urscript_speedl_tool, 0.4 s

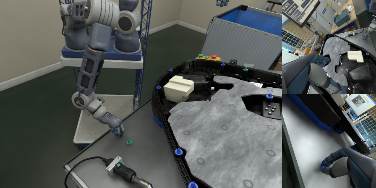R -44 624 432, 24 95 -21, 90 -30 -31, 5, tips 13 28 105, 20 45 106, 5 48 106, -8 34 56. L 311 133 751, 0 100 0, -7 0 100, 81, tips 13 10 103, 18 -89 104, 3 -89 105, -11 -90 102. Camera 1463, 6 66 75, 100 -9 0

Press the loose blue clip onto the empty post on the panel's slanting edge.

speedl(in_tool([-0.001, 0.001, -0.005, 0.00, 0.00, 0.00]), a=5) # right
rq_move(255) # right
set_thumb([0.000, 0.018, -0.005]) # right
set_index([-0.003, 0.007, -0.003]) # right
set_middle([0.000, -0.009, -0.003]) # right
set_ring([0.001, 0.001, -0.009]) # right
speedl(in_tool([0.000, 0.000, 0.000, 0.00, 0.00, 0.00]), a=5) # left
rq_move(0) # left
set_thumb([0.000, 0.000, 0.000]) # left
set_index([0.000, 0.000, 0.000]) # left
set_middle([0.000, 0.000, 0.000]) # left
set_ring([0.000, 0.000, 0.000]) # left
